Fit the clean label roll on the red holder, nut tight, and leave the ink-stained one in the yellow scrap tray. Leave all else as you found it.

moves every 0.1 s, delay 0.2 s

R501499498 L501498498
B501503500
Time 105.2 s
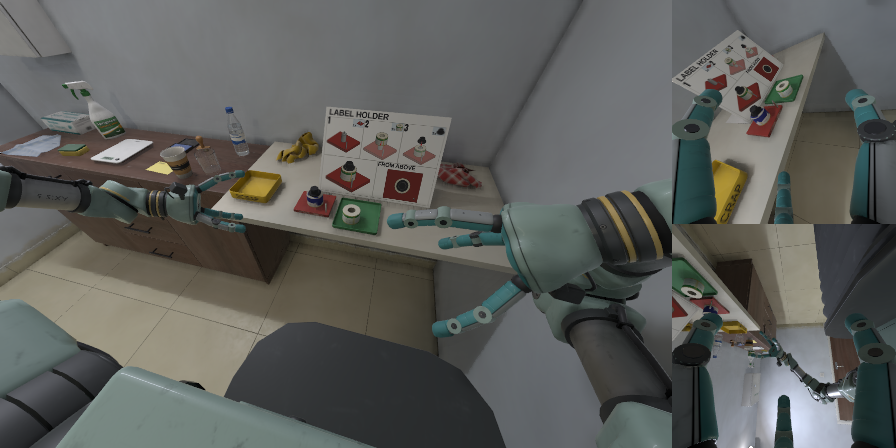C546 R533565295432569526437464431142t500418647i571541647m429541647e599587295 L438598360591530529531500405142t500582647i571459647m429459647e373531293

B503509500
B505519500
B508529500
B511539499
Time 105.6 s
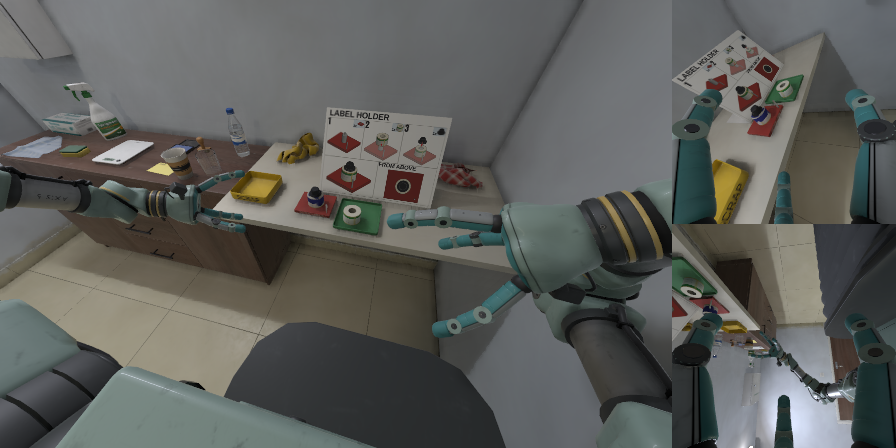C546 R533565295432568526438464431142t500418647i571541647m429541647e597587296 L438597360591530529531500405142t500582647i571459647m429459647e372531294

B513547499
B514554499
B516559500
B517563499
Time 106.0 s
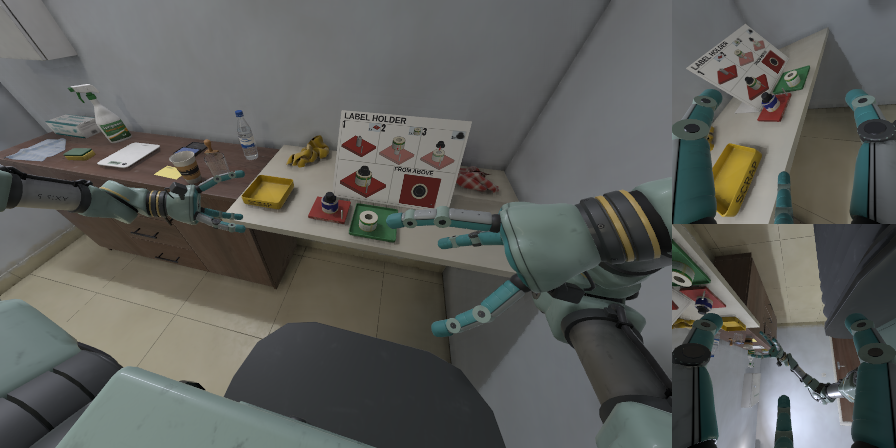C546 R533565295432569526438464431142t500418647i571541647m429541647e598587295 L438598360591530529531499405142t500582647i571459647m429459647e373531293

B518565499
B518566499
B518565500
B517562499
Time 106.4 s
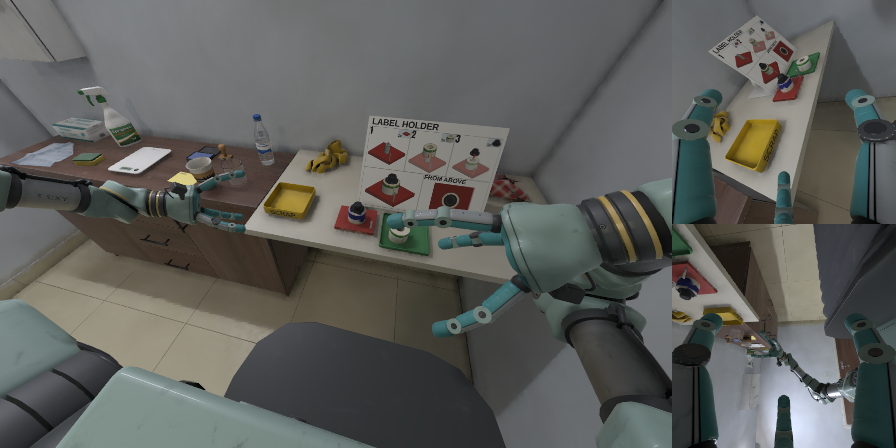C546 R533565295432569526437464431142t500418647i571541647m429541647e599587295 L438598360591530529531499405142t500582647i571459647m429459647e373531293

B516558499
B514552499
B512545500
R502499498 B510536500
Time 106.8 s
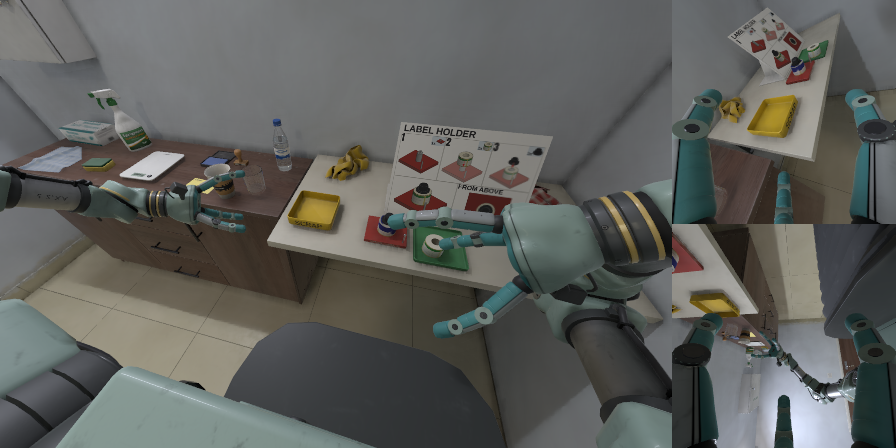C546 R533565294432569526437464431142t500418647i571541647m429541647e600587294 L439598360591530529530499405142t500582647i571459647m429459647e374531292

B508527500
B505518499
hold
hold
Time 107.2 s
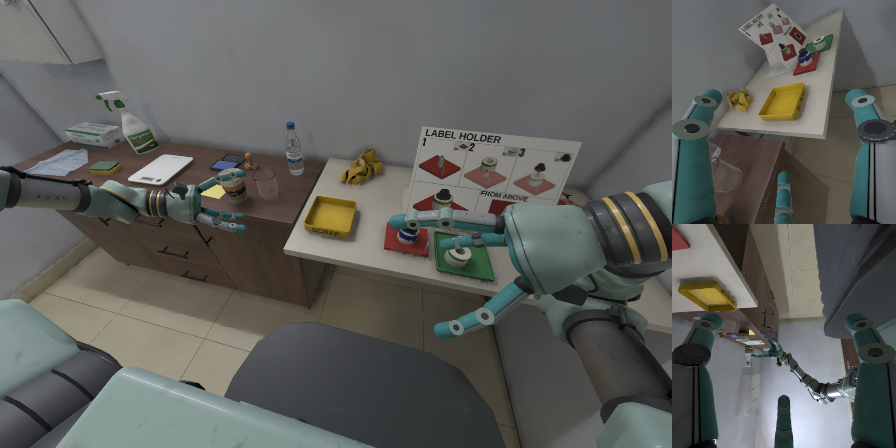C546 R534565294432569526437464431142t500418647i571541647m429541647e600587294 L439598360591530529530499405142t500582647i571459647m429459647e375531292

hold
hold
hold
hold
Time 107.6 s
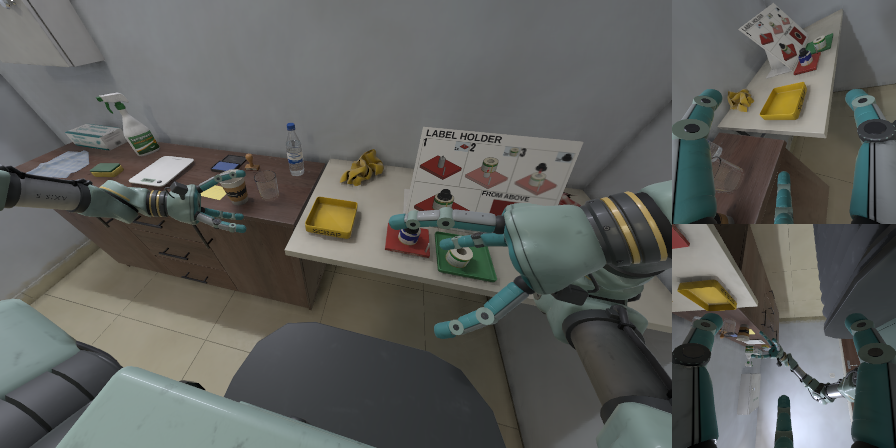C546 R533565295432569526438464431142t500418647i571541647m429541647e598587295 L438598360591530529531500405142t500582647i571459647m429459647e373531293

hold
hold
hold
R503501503498502499500t500504500i497498500m503498500
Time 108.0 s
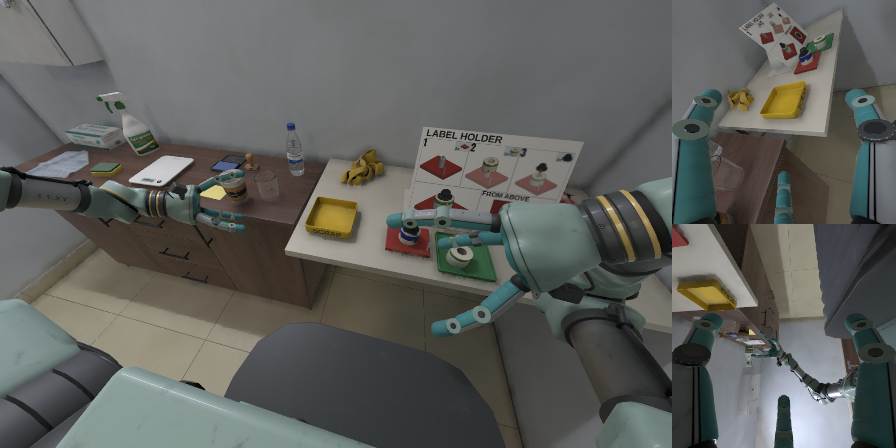C546 R533565295432569526437464431142t500418647i571541647m429541647e599587295 L438598360591530529531499405142t500582647i571459647m429459647e374531293

R504504510495504498500t500512500i490494500m510494500
R507510521491507495500i490494500m510494500e520496488
R510515532486511493500t500510499i491495499m509495499e529491484
R513521542482515490500t500506500i491495500m509495500e533481484
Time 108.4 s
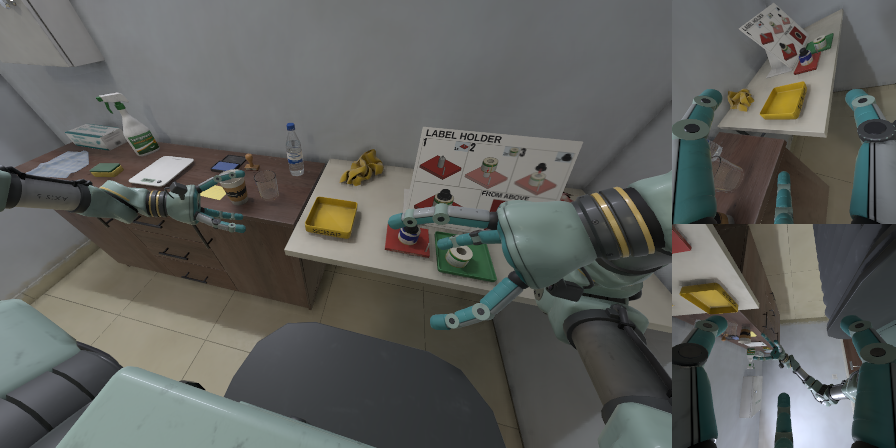C546 R534567298434571525435462434127t500428647i562536647m438536647e601587294 L438598360591530529531499405142t500582647i571459647m429459647e373531293

R515524550479519488500t500505500i490495500m510495500e531473488
R516527555478522486500t500505500i490494500m510494500e522468495
R517528558478524485500t500506500i490494500m510494500e514464501
R517529558479525485500t500508500i490494500m510494500e502466508
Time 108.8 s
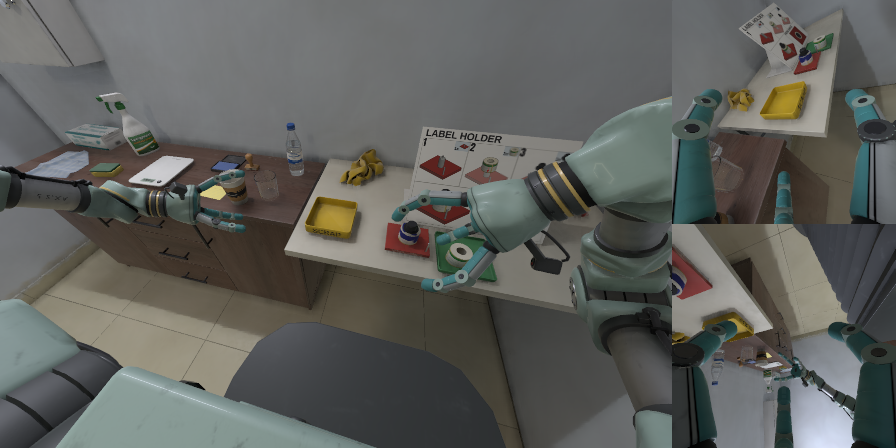C546 R538574312448583518420459456105t500436647i551530647m449530647e610580290 L438598360591530529531499405142t500582647i571459647m429459647e373531293

R517529558481526484500t500508500i490494500m510494500e496466512
R517530558483526484500t500509500i490494500m510494500e490467515
R517530557485526484500t500508500i490494500m510494500e484467518
R518531556487526484500t500509500i489494500m511494500e481471518
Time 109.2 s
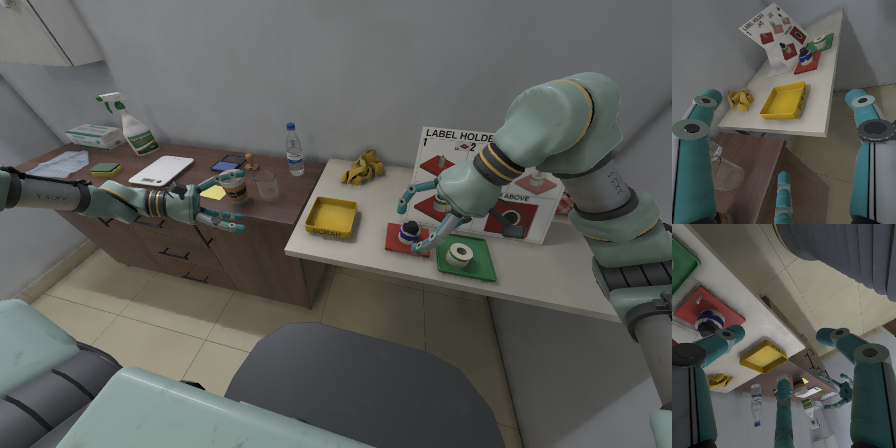C546 R543584331467594509406468488081t500445647i540523647m460523647e610569293 L438598360591530529531499405142t500582647i571459647m429459647e373531293

R519531556489526485500t500510500i495497500m505498500
R520533555491526485500t500512500i495497500m505497500
R520533553494524486500t500512500e467486521
R519531547496522487500t500503499i494497498m506496498e467490519
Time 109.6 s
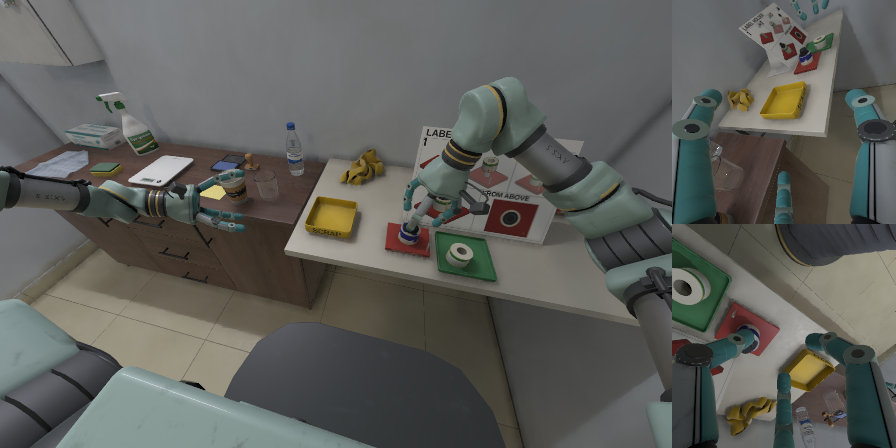C546 R550594349484599502403484519060t500457647i531518647m469518647e604561299 L438598360591530529531499405142t500582647i571459647m429459647e373531293

R517528541498519489500t500511497i482490494m518490494
R513521530499514492500t500504499i496498499m504498499
R509515521500510494500t500513497i489493496m511494496
R506508511t500499502i509505503m491505503e488498505
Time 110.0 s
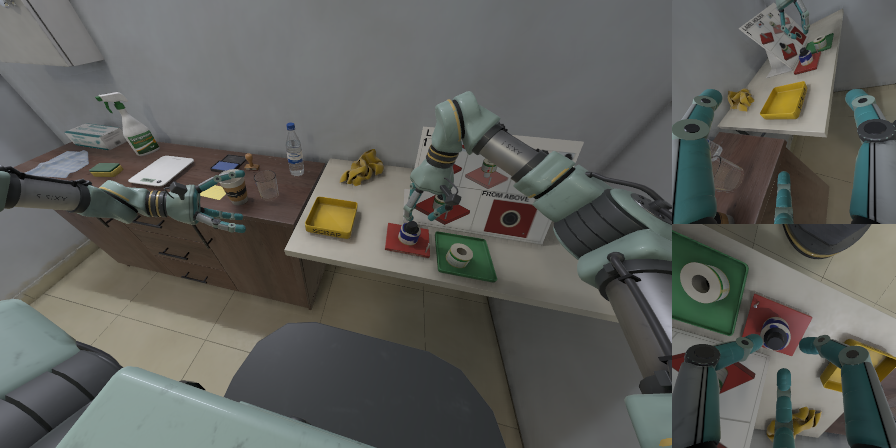C546 R556605363497600499409498540034t500468645i519511644m481511644e594559304 L438598360591530529531499405142t500582647i571459647m429459647e373531292

R503503505e494495502
R501500501501501500500i510506503
R501499500501501500500
Rt500499500
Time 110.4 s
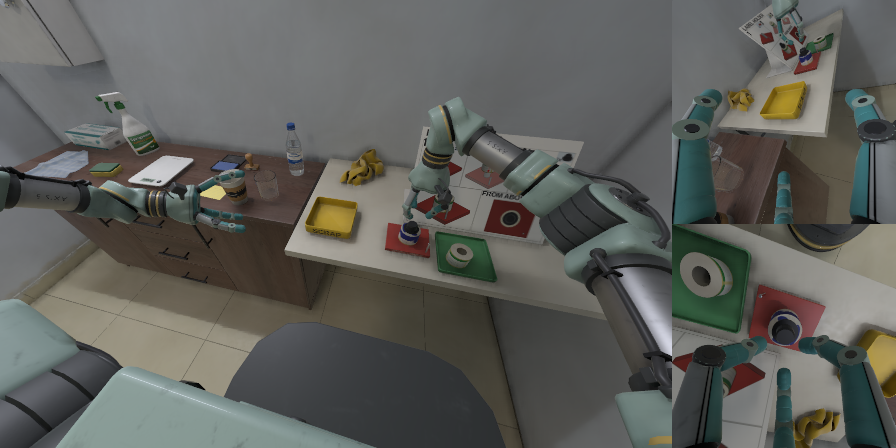C546 R557607366500600500410500545046t500468647i527515646m473515646e592558305 L438598360591530529531499405142t500582647i571459647m429459647e373531292

R501499499
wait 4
R501498497
R501497497
hold
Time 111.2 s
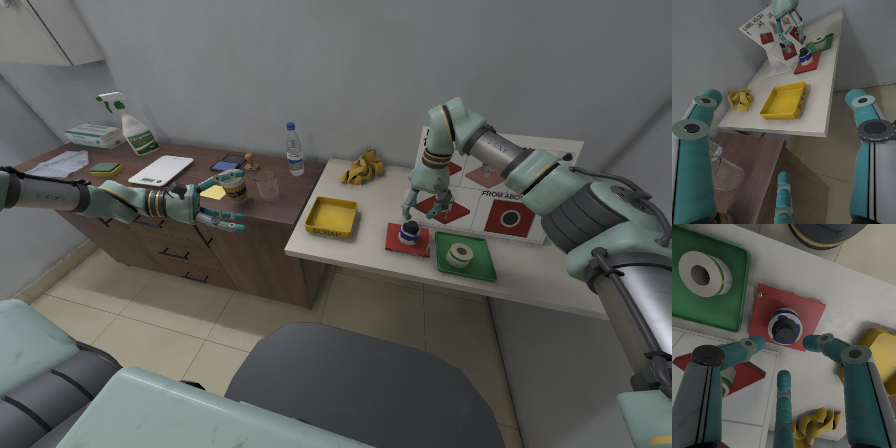C546 R557607366500600500411500545049t500467647i528516646m472516647e592558305 L438598360591530529531499405142t500582647i571459647m429459647e373531292

hold
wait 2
R500502498t500502500i498499500m502499500
R500506497t500507498i492495498m508495498
R500512496t500503499i497498499m503498499
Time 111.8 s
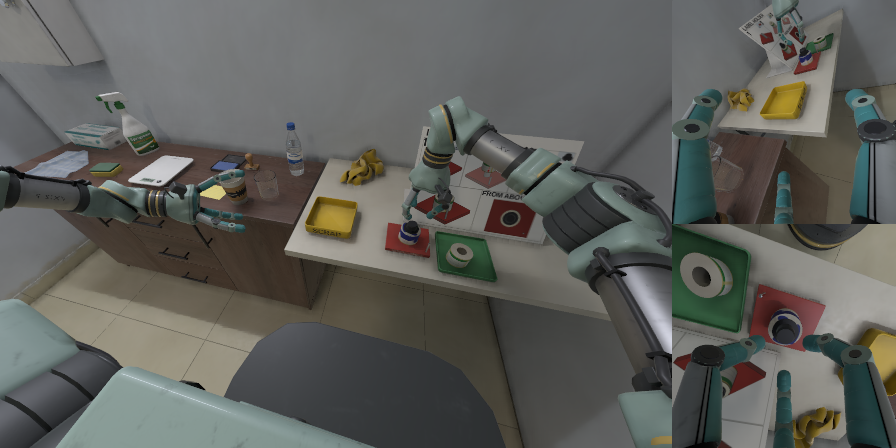C546 R557607366500600500411500545049t500467647i528516646m472516647e592557305 L438598360591530529531499405142t500582647i571459647m429459647e373531292

R500516496t500499500i501500500m499501500
R500520496t500497501i503502501
R500521496m497502501
R500519497
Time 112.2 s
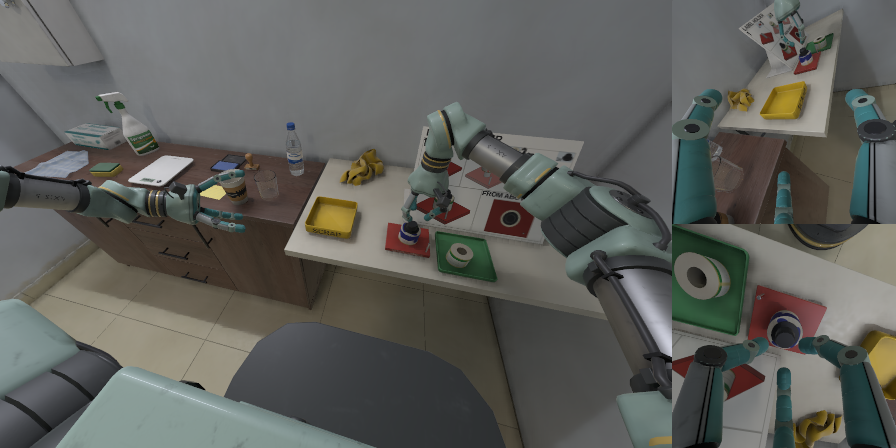C546 R557611365500600500411500545042t500470646i525514646m475514646e593561304 L438598360591530529531499405142t500582647i571459647m429459647e373531292

R500516497
R500511498
R500508498
hold
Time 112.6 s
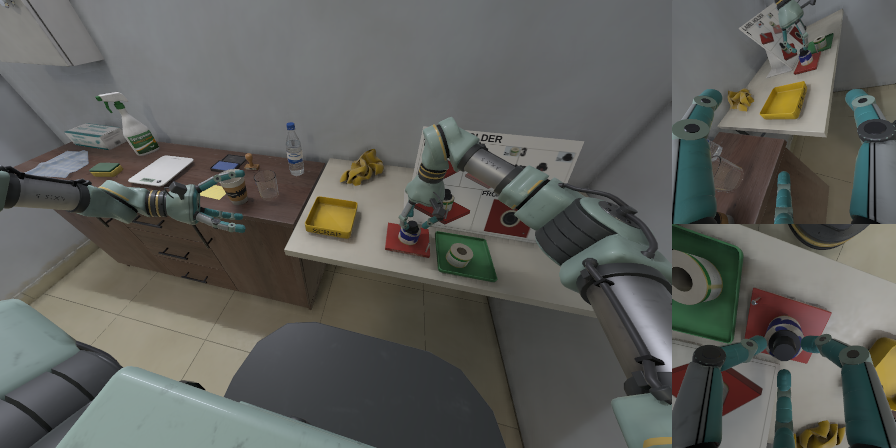C546 R557617365500600500411500545045t500469646i526515646m473516646e593565304 L438598360591530529531499405142t500582647i571459647m429459647e373531292

hold
hold
R501499499t500504500i497498500m503498500
Rt500512500i490494500m510494500
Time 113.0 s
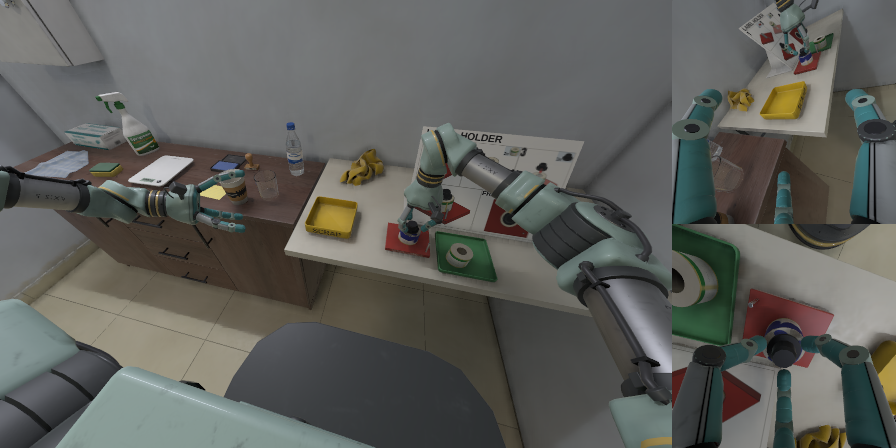C546 R557619364500600500411500545045t500469646i526515646m473516646e593566304 L438598360591530529531499405142t500582647i571459647m429459647e373531292

Rm510494500
Rt500506500i495497500m505497500
Rt500506498i492496497m508495497
Rt500513494i484491491m517490491
Rt500520489i475486484m525485483
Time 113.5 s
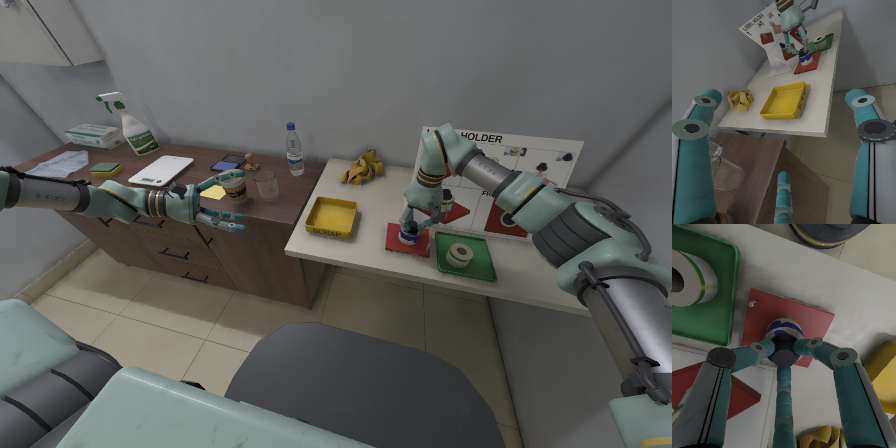C546 R557619365500600500411500545026t500479647i519511647m481511647e593566304 L438598360591530529531499405142t500582647i571459647m429459647e373531292

Rm525486483
Rm524486484
hold
hold
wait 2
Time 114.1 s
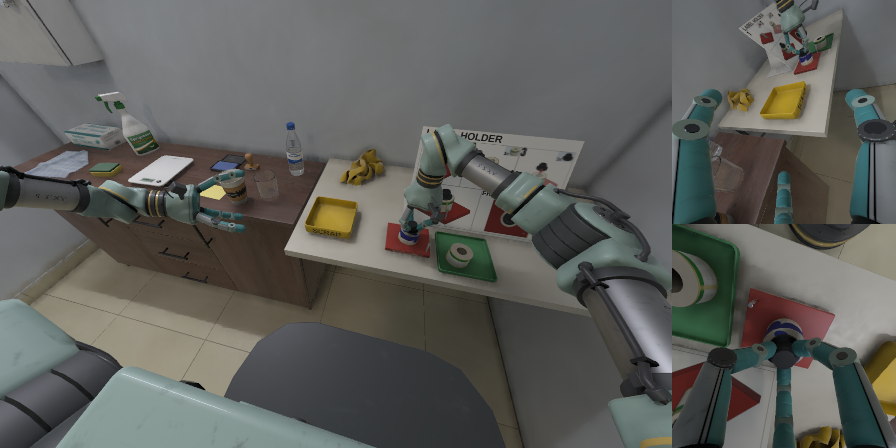C546 R557619364500600500411500545022t500481645i517509645m483510646e593566303 L438598360591530529531499405142t500582647i571459647m429459647e373531292

R501495499
R500494499
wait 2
R500496498501492500500
R500497498501483500500
R501497498501470500500 L500498498
R501497499500459500500
R501497499500446500500i479486486m526489484
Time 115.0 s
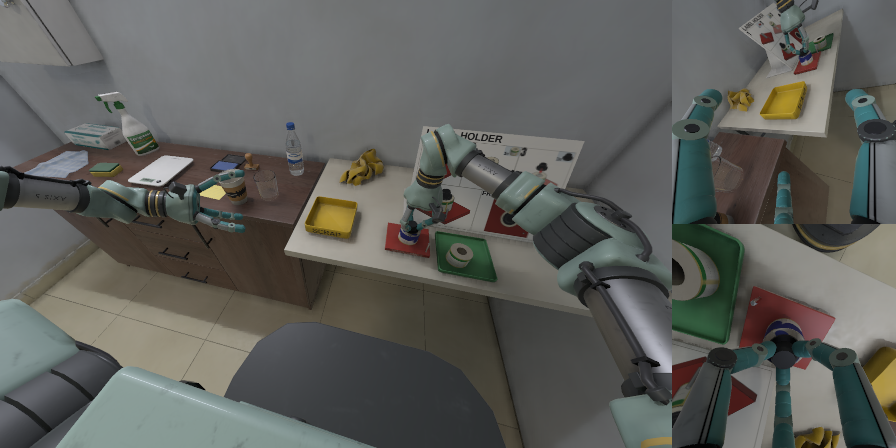C546 R557619364500600500405500532022t500481645i515511645m481508646e593565304 L438598360591530529531499405142t500582647i571459647m429459647e373531292

R500497499500436500500i482484487m528491484
R500497499500428500500i484482488m530494484
R499497498500425500500i485480487m532495483
R499495497500424500500i486477487m531500485
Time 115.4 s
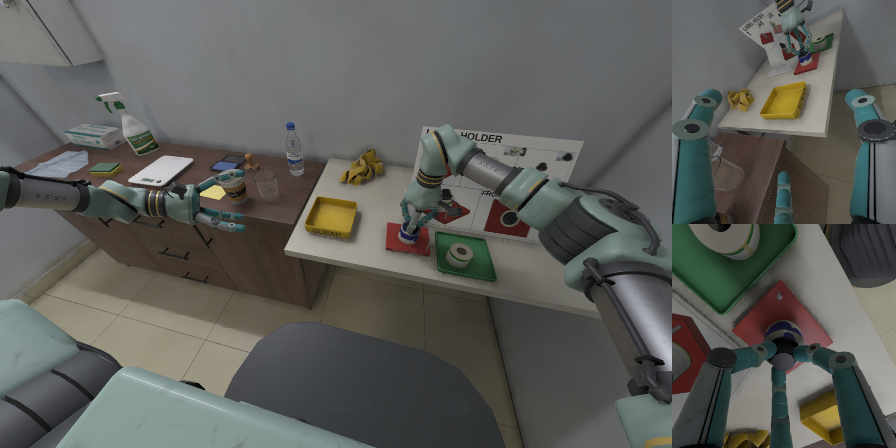C546 R557620365500600500404500470022t500482645i511515645m479502645e593561304 L438598360591530529531499405142t500582647i571459647m429459647e373531292

R500494497500424501500i487474486m530503486
R501494497500424501500m531504486e498489501
R502494498501424501500e498490502
R502494498501424500500i478480484m525497486e498491501
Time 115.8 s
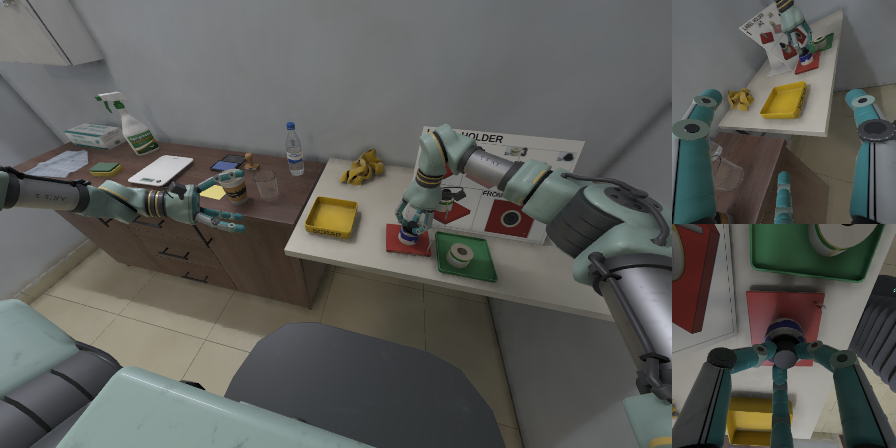C546 R556619364500600499457499410021t500482645i518511646m485507645e594557304 L438598360591530529531499405142t500582647i571459647m429459647e373531292

R503494498501424500500i475483484m521495488
R503495499501424500500
R502495499501425500500
R502495499501425501500i473484483m519493488
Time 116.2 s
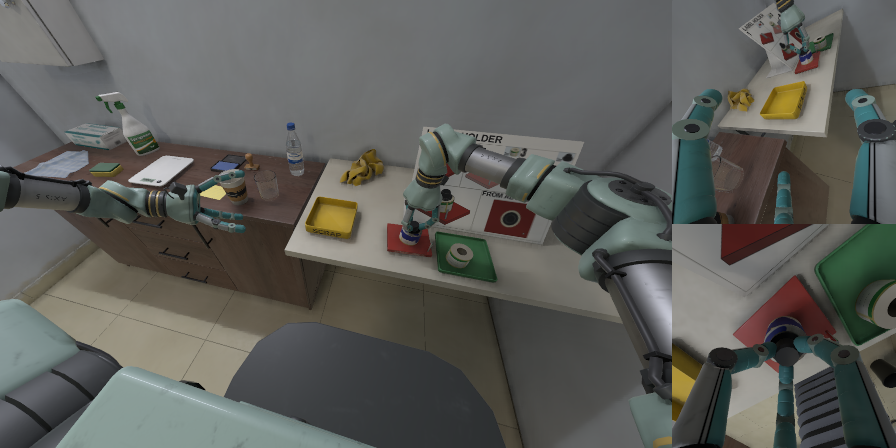C546 R557619364500600500538500407021t500483645i522508646m488510644e594554304 L438598360591530529531499405142t500582647i571459647m429459647e373531292

R501494499500425501500
R501494499500424501500
R501494499500424500500
R501494499501424500500t500516492i472485483
